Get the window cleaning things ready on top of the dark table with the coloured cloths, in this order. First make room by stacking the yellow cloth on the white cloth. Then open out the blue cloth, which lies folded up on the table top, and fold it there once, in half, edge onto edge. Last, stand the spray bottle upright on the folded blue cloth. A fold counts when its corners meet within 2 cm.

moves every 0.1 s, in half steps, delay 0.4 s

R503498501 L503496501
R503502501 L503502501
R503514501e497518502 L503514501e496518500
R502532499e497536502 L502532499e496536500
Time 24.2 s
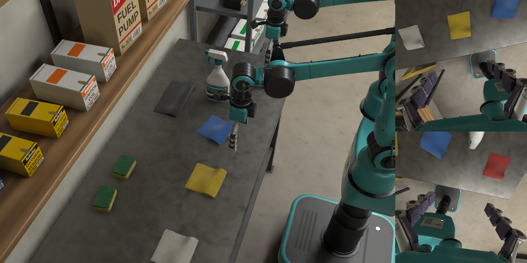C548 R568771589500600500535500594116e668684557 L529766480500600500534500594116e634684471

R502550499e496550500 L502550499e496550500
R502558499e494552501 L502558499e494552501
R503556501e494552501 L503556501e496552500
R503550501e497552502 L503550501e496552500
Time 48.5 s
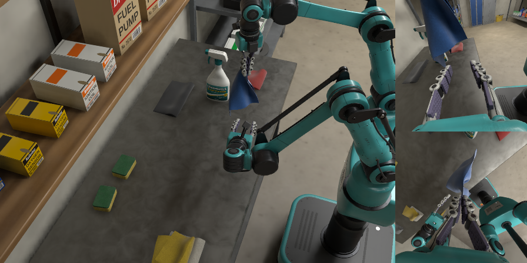C548 R540753548500600500597500523002e645710552 L541799523524532592597499475048e604715468

hold
hold
R504496502 L503498501
R506494503
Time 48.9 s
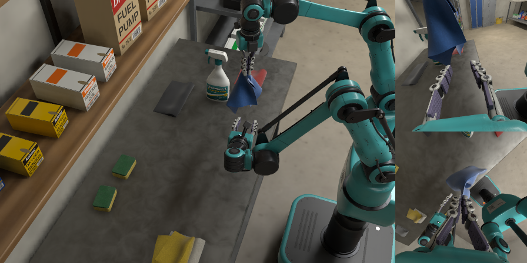C548 R540753548500600500598500520002e645710552 L541799524524530592597499475048e604715468

hold
L503498501
hold
hold
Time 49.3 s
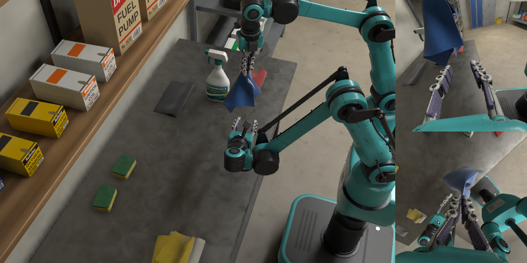C548 R540753548500600500598500520002e645710552 L541799524524530592597499475048e604715468

hold
hold
hold
hold
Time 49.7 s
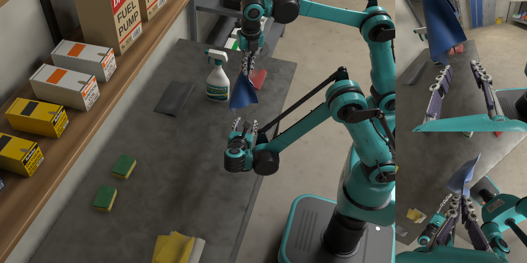C548 R541752548500600500598500520002e645710552 L541799524524530592597499475048e603716468

hold
hold
hold
hold
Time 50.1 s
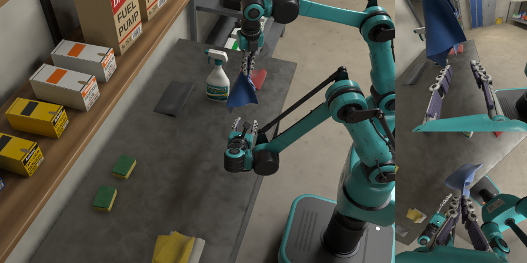C548 R541752548500600500598500520002e645710552 L541799524524530592597499475048e603716468

hold
hold
hold
hold
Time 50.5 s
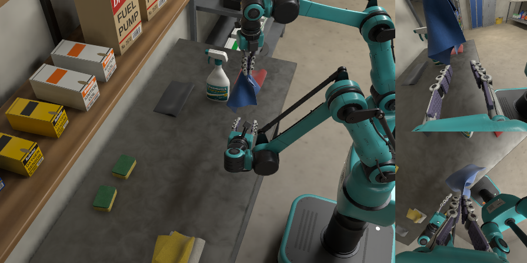C548 R541752548500600500598500520002e645710552 L541799524524530592597499475048e603716468

hold
hold
hold
hold
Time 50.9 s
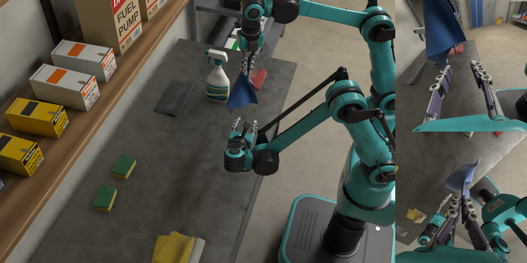C548 R541752548500600500598500520002e645710552 L541799524524530592597499475048e603716468

hold
hold
hold
hold
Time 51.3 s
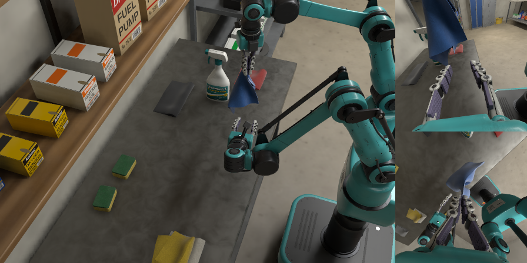C548 R541752548500600500598500520002e645710552 L541799524524530592597499475048e603716468

hold
hold
hold
hold
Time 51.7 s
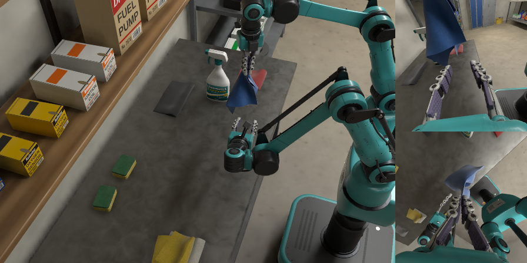C548 R541752548500600500598500520002e645710552 L541799524524530592597499475048e603716468

hold
hold
hold
hold
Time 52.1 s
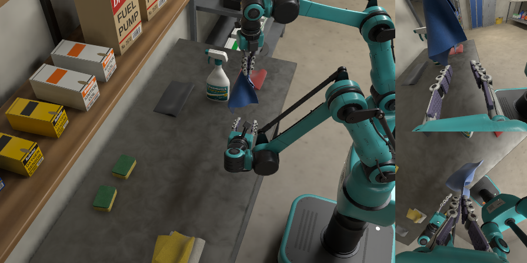C548 R541752548500600500598500520002e645710552 L541799524524530592597499475048e603716468

hold
hold
hold
R504496502500504500500 L502494499
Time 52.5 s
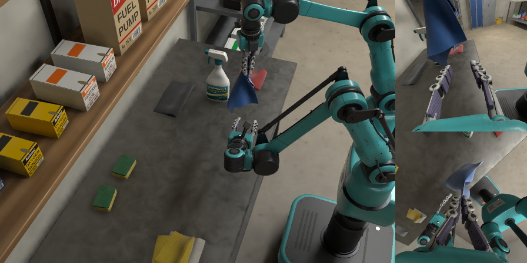C548 R541752548500600500598500520002e645710552 L541799524524530592597499475048e603716468

R504496502500516500500 L499478489498496501500
R504496502500532500500 L495460475498490501500
R504496502500550500500 L491436459500484500500
R505496502501566502500 L487424450500480500500
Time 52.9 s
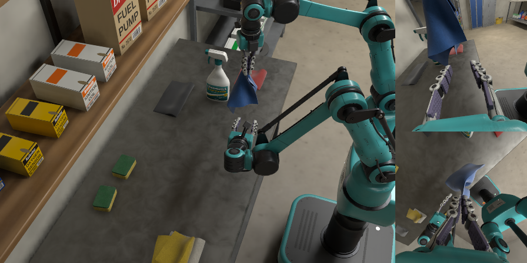C548 R541752548500600500598500520002e645710552 L541799524524530592597499475048e603716468

R503496501501574502500 L488430454500482500500
R503496501500578500500 L492448465500486500500
R503498501500580500500 L497470483
R504498502500580500500 L499484494
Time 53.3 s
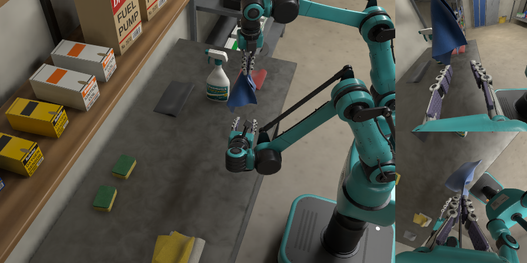C548 R541752548500600500600500499002e645710552 L539792519518531593598499481048e611711466

R504498502500578500500
R504496502498572501500
R504496502498558501500
R503496501500542500500
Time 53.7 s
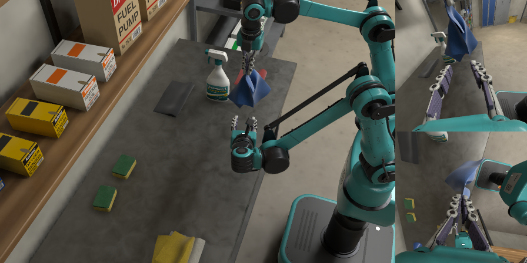C548 R541752548500600501588500453002e645710552 L537784513511531594599499489047e617709465

hold
R503496501500510500500
hold
hold
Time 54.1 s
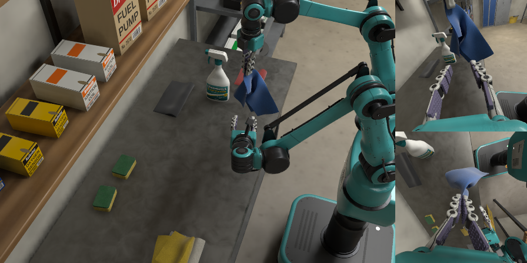C548 R541752548500600500562500422002e645710552 L537783513511531594599499489048e617709465

hold
hold
hold
hold
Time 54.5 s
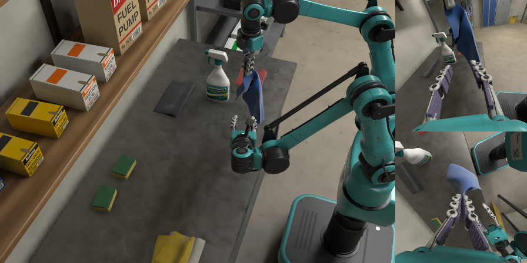C548 R541752548500600500557500418002e645710552 L537783513511531594599499489048e617709465

hold
hold
hold
hold
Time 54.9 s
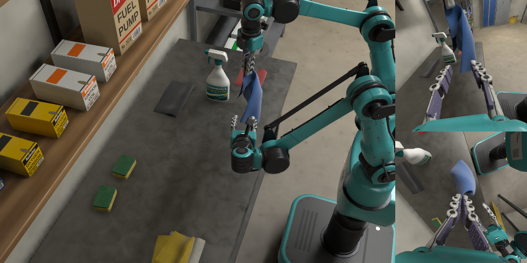C548 R541752548500600500557500418002e645710552 L537783513511531594599499489048e617709465

hold
hold
hold
hold
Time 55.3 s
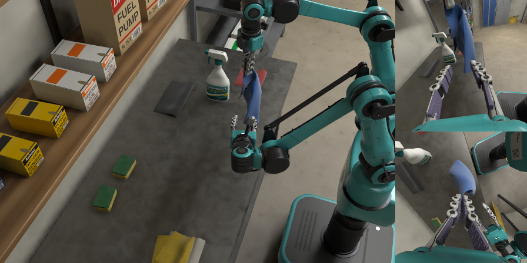C548 R541752548500600500557500418002e645710552 L537783513511531594599499489048e617709465

hold
hold
hold
hold
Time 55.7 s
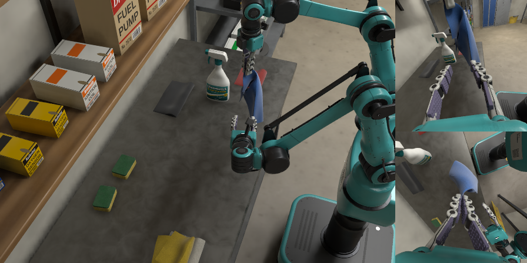C548 R541752548500600500557500418002e645710552 L537783513511531594599499489048e617709465

hold
hold
hold
hold
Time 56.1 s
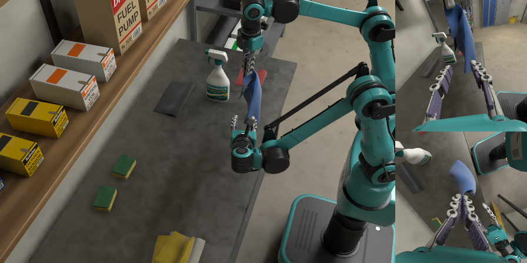C548 R541752548500600500557500418002e645710552 L537783513511531594599499489048e617709465

hold
hold
hold
hold
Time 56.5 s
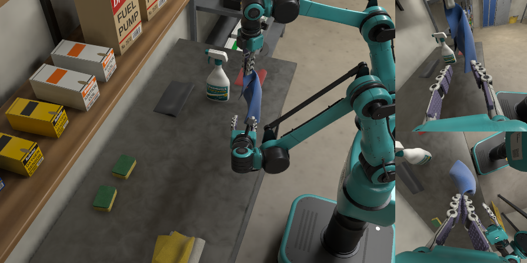C548 R541752548500600500557500418002e645710552 L537783513511531594599499489048e617709465

hold
hold
hold
hold
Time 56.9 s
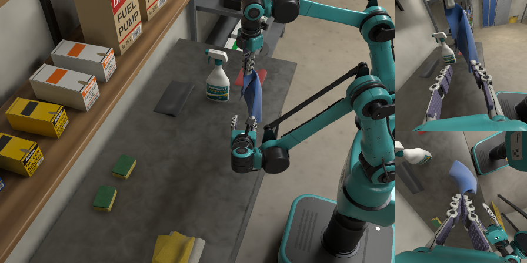C548 R541752548500600500557500418002e645710552 L537783513511531594599499489048e617709465

hold
hold
hold
R504498502500486500500 L500498509
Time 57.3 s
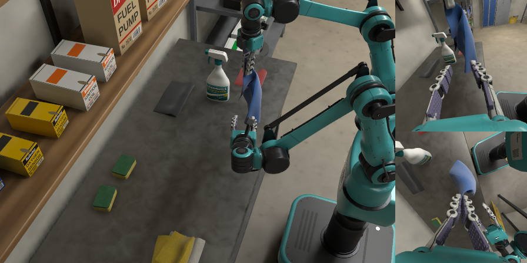C548 R541752548500600500557500418002e645710552 L537783513511531594599499489048e617709465

R504498502500472500500 L496500518501502502500
R504498502500460500500 L493502525501504502500
R503496501500456500500 L490502527500504500500
R503496501500454500500 L489502529500504500500
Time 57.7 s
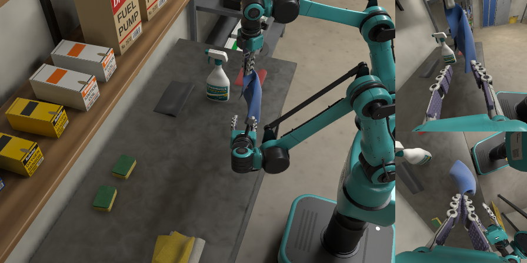C548 R541752548500600500557500418002e645710552 L537783513511531594599499489048e617709465

R504496500500452500500 L487500530500504500500
R505498502500452500500 L489500529500504500500
R504498500500452500500 L490500527500504500500
R503496501500458500500 L491500521
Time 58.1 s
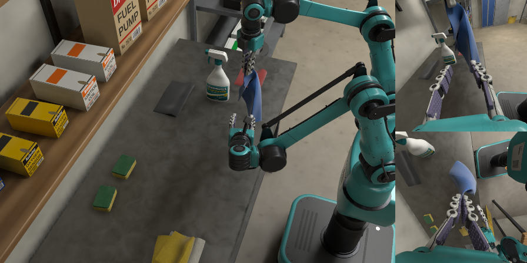C548 R541752548500600500575500433002e645710552 L535784517513531594599499487048e614710466

R503496501500464500500 L494498517500502500500
R504496502500478500500
hold
hold
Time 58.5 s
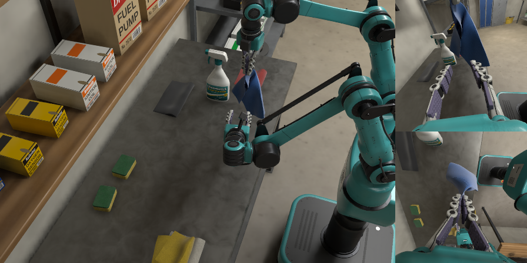C548 R541752548500600500591500458002e645710552 L533785522515530594599499484048e611711467

hold
hold
hold
hold
